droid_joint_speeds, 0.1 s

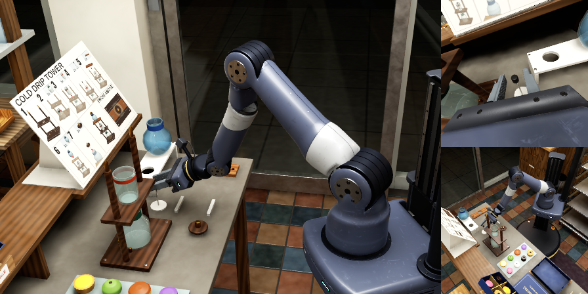R joints 55 60 94 -35 -42 16, 475 -454 92, 79 -44 -42, -49 -87 0, 38. Torso joints 499. Base. Camera 583 888 1031, -19 -82 -53, -96 27 -7

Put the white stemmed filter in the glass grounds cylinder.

[0.00, 0.00, 0.00, 0.00, 0.00, 0.00, 0.99, 0.000, 0.000, 0.000, 0.00]
